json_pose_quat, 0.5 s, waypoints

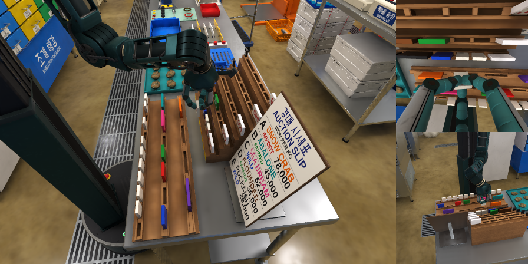R 368 -225 955, -3 8 -100, -80 -60 -2, 3, tips 0 -7 150, 6 3 151, -13 8 153. Base. Camera 115 -682 1411, 31 58 -75, 87 -49 -3
{"arm": {"position": [0.368, -0.225, 0.955], "rotation": [0.027, -0.895, 0.444, 0.030], "gripper": 0.003, "thumb": [0.000, -0.007, 0.150], "index": [0.006, 0.003, 0.151], "middle": [-0.013, 0.008, 0.153]}, "base": [0.000, 0.000, 0.000]}

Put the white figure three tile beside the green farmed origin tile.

{"arm": {"position": [0.437, -0.258, 0.945], "rotation": [0.042, -0.895, 0.443, 0.032], "gripper": 0.007, "thumb": [0.000, 0.007, 0.142], "index": [-0.013, -0.008, 0.136], "middle": [0.012, -0.007, 0.136]}, "base": [0.000, 0.000, -0.001]}
